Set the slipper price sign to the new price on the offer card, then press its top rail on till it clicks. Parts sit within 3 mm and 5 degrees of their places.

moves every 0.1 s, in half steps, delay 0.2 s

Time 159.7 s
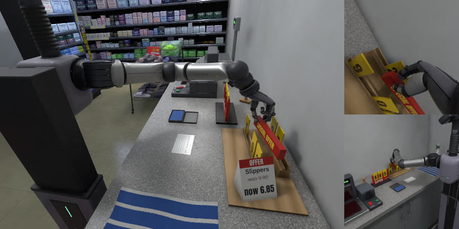C529 R576584389499598481600500492012t513527604i520551605m506552606r492534550e494553441

R489466639496506500500e453508566
R487472643496506502500e453504562
R487472643496506500500e455502556
R487472645496504500500r500501499e458502548
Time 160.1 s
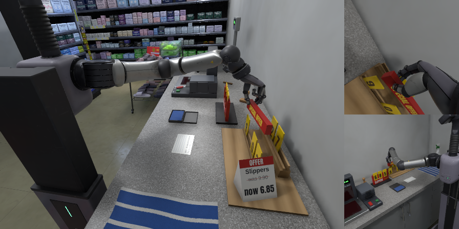C529 R574578409498598479599500489012t513527604i520551605m506552606r492535548e487553451

R487472645496504500500e464500540
R485474643496504500500e466496536
R487474643496506500500e475490527
R485472643496506500500e479484523
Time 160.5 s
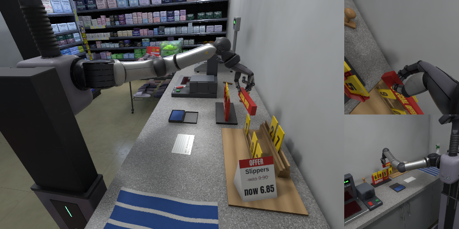C529 R572574432497597477599500486012t513527604i520551605m506552606r492536547e481553459

R487472643496506500500e489478515
R485474641e494474510
R487480637498504500500
R488492619498504500500
